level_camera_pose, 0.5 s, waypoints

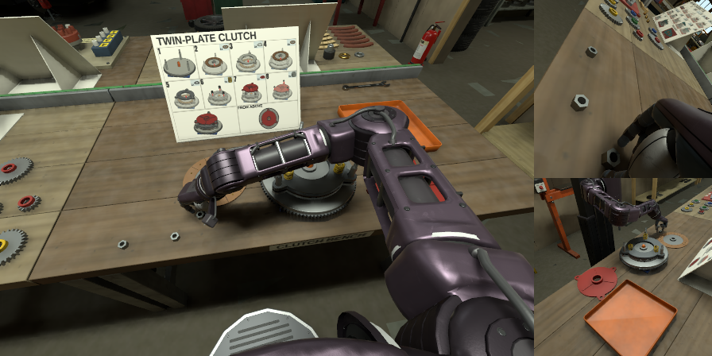R -165 470 260, 0 100 1, -96 0 30, 17, tips 12 19 104, 13 60 105, 6 37 62, -8 34 56, -18 33 50. Base. Head -13 52. Camera 1343, 0 79 62, 100 0 0
R459617315500600501404500530017t500500500i500500500m500500500r500500500l500500500 B500500500 E500500

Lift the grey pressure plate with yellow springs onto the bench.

R458620315500600501404500530017t500499500m500500499l501499500
